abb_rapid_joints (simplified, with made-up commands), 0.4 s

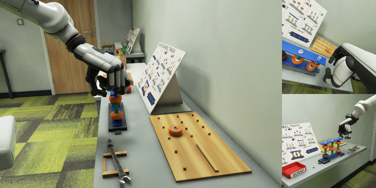R joints 18 -13 130 -29 30 23, 518 -164 941, 3 -3 -100, 84 -54 4, 10, tips 24 44 154, 25 89 156, 9 62 105, -14 57 94, -30 55 84. Torso joints 406. Base. Camera 313 -785 1192, 43 83 -35, 88 -47 -2
MoveAbsJ [17.8,-12.9,130.1,-29.5,30.2,23.3], v10, fine, tool0;
g_MoveTo 10.4;
Set_thumb [24.2,43.8,154.1];
Set_index [24.8,89.3,156.4];
Set_middle [9.0,61.7,105.1];
Set_ring [-14.0,57.0,94.1];
Set_little [-30.1,55.3,84.3];
Set_torso [405.7];
Set_base [0.0,0.0,0.0];

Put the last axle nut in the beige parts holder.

MoveAbsJ [6.2,-10.0,122.8,-53.3,51.8,53.4], v300, fine, tool0;
g_MoveTo 10.6;
Set_thumb [24.1,43.9,154.0];
Set_index [24.7,89.3,156.1];
Set_middle [8.7,62.3,104.9];
Set_ring [-14.1,57.5,93.7];
Set_little [-29.9,55.5,84.0];
Set_base [-0.1,-0.1,0.0];
